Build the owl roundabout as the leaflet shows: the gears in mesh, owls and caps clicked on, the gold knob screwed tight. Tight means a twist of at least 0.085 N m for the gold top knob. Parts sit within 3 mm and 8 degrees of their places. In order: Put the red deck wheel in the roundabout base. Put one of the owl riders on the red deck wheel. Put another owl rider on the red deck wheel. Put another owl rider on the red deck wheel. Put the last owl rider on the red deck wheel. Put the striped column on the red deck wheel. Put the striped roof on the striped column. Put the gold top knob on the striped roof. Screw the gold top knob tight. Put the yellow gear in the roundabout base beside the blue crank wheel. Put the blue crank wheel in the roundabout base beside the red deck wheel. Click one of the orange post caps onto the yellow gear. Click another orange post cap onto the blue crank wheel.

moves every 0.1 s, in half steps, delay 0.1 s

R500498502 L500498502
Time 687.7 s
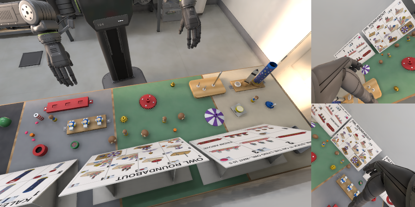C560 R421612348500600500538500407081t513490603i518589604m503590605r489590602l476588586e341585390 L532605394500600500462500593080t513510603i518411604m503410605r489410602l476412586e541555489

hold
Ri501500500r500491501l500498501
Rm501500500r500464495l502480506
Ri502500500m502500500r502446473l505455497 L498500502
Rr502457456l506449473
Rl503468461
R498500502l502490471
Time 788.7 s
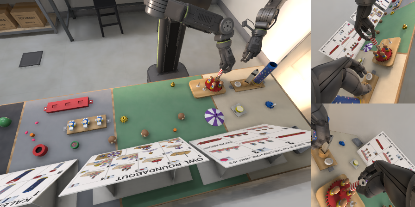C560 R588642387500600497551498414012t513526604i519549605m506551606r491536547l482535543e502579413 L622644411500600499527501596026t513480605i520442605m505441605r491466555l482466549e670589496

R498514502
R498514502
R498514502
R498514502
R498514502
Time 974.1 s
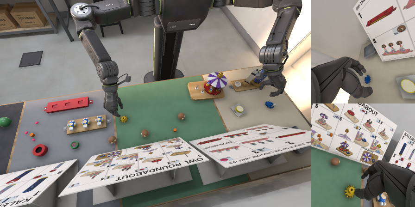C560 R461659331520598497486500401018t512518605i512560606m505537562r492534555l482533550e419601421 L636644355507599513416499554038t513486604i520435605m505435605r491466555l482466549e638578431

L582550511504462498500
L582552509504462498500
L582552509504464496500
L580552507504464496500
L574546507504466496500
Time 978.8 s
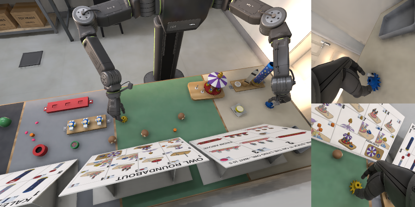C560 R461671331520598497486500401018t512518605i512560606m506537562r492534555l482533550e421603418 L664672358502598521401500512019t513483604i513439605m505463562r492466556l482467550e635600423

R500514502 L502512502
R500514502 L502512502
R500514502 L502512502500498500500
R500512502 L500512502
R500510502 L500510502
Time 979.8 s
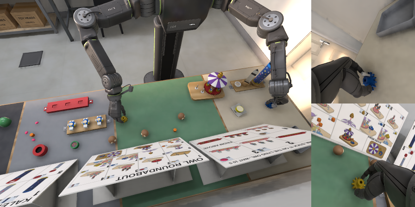C560 R461676331520598497486500401018t512518605i512560606m506537562r492534555l482533550e421604417 L664676358502598521401500511019t513483604i513439605m505463562r492466556l482467550e633603422

R502498500
R504498498t500505500i500496500 Lt500498500i500502500
Rt500507500i500494500 Lt500496500i500505500
Ri500494500
Rt500505500i500494500 Lt500497500i500505500
Rt500505500i501494500 Lt500497500i500505500
Rt500505500i501493500 Lt500497500i500505500
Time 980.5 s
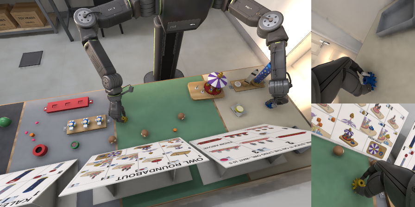C560 R462676330520598497486500401008t513525605i513554606m506536562r492534555l482533550e422604416 L664676358502598521401500511012t513479604i513444605m505463562r492466556l482467550e633603422

Rt501504499i501495499 Lt500497500i500505500
Rt501509497i501490496m500500498r500500498l500500499 Lt499497500i500505500
Rt501515495i502485494m500500497l501500498 Lt499497500
Rt501516494r500500497 Lt500496499i501505498m500500499r500500499
R500498502t501517494i502485494m500500497l501500498 Lt502490497i502510496m500500497r500500497l500500498
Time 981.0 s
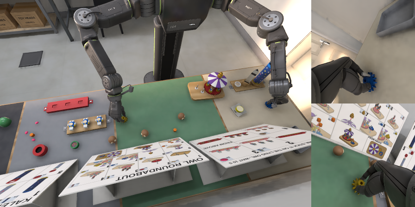C560 R462676330520598497486500401005t513526605i513551605m506537561r492534554l482533549e422604416 L664676358502598521401500511007t512476604i513449606m505463562r492466556l482467550e633603422

Rr500500498l501500498 Lt502485495i502514494l501500498
Rt501513496i502487496m500500497r500500498l500500498 Li502513495m500500497
Rt501508498i501492498r500500498l500500498 Lm500500497r500500498l501499498
Rt501507498i501493498m500500497r500500498l500500498 Lr500500498
Rr500501498l500501499 Lm500500497r500500498l500500498
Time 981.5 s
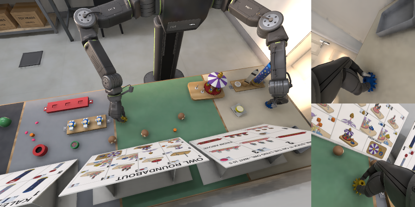C560 R462676330520598497486500401004t512527604i513551606m506537557r492533551l482533546e422604416 L664676358502598521401500511005t513475604i513451605m505463559r492466553l483467548e633603422

Rm500501498l500501499
Li502514495m500500498r500500498l500500498
Lt502486496m500500498r500500498
L500498502
R502494502 L500492502m500500498r500499498l500499499
R502490502 L498484502
R502482502 L496472504
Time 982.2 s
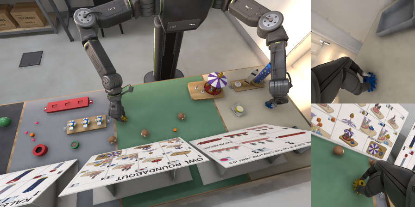C560 R462676330520598497486500401005t512527604i513551606m506538554r492534549l482534544e422604416 L664676357502598521401500511005t513475604i513451605m505463554r492466548l482466544e633603422

R502476502 L494462504
R502470504 L486450504500504500500
R502466506 L476440502500508500500i502513495m500499499r499499499l500499499e506454510
R506466506 L462432502500518500500e510442516
R508468508 L450428503500528500500e512436520
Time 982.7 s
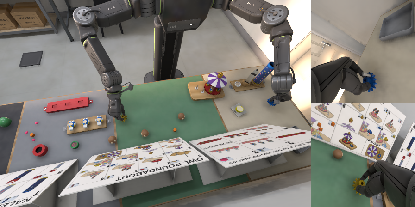C560 R462671330520598497486500401005t512527604i513551606m506538554r492534549l482534544e421604417 L662668357503598521401500514006t513475604i513451605m505462553r491465548l482465543e635598424

R518474508500496498500 L442430503500534500500e512436524
R524478508 L436430501500538500500
R532484510500492500500 L432434501500540502500
R538490510498492500500t502508498m500500501r500501500 L426438501500540502500
R540492512498492500500 L418446503500538502500
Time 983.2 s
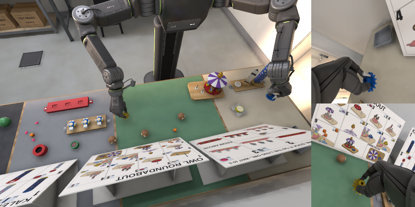C560 R466667332521598498488500401005t512527604i513551606m506538554r492534549l482534544e421603418 L650654357508598519407500537006t513475604i513451605m505462553r491465547l482465543e638585428

R542494515500492500500 L406456505500538500500
R542494515500492500500 L400464507500536500500e486466502
R540496516500492500500 L394468507500536500500e480466498
R542496515500492500500 L392470505502534502500e470462492
R542494513500492500500 L392472505502534502500e460454490
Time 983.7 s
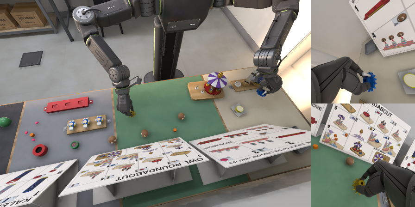C560 R475666334521598498494500400005t513527604i513551606m506538555r492535549l482534544e422602416 L629646358513598516421501561006t513475604i513451605m505462553r491465547l482465543e636576430

R544494513500492500500 L392472505502534502500e458458489
R542494513500492500500 L392472507500536500500e462464490
R540494514500492500500 L392472507500536500500e466472490
R540492516 L394470509500536500500e466476490
R540492514500492500500e512490484 L398474511500534502500e468478490
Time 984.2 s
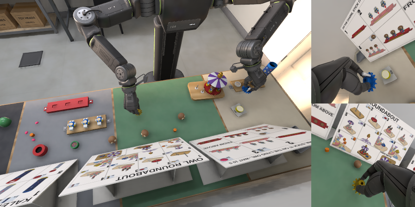C560 R482666336521598500499500400005t513527604i513551606m506538555r492535549l482534544e423602414 L610641358517598513435501576006t513475604i513451605m505462553r491465547l482465543e630570429

R542492513498492500500 L402478515500534502500
R542492513498492500500 L406488521500534502500
R542492513500492500500 L410498527500534500500
R542492513500492500500 L412506531500532500500
R542494513500492500500 L414512533500532500500
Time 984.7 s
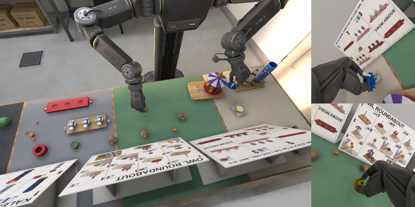C560 R490664339521598500504499400005t513527604i513551606m506538555r492535549l482534544e425601412 L591638361519598509455501589006t513475604i513451605m505462553r491465547l482465543e624566427

R542494513500492500500 L414514533500532502500e472496486
R542494513500492500500 L416516533500532502500e470496486
R542492513500492500500 L416516535500532502500
R542494513500492500500 L416516537500530502500
R542492513 L416516539500532500500
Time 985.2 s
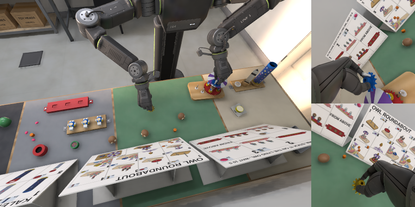C560 R498663341521598502510499400005t513527604i513551606m506538555r492535549l482534544e428600408 L573641367521598504477501597006t513475604i513451605m505462553r491465547l482465543e617565424

R544494513500492500500 L418520541502530500500
R542494513498492500500 L430524539502528500500e476518480
R544494515498492500500 L446532539502522502500
R542494515500492500500e518492482 L468540536500514502500
R542494515500492500500 L488548536
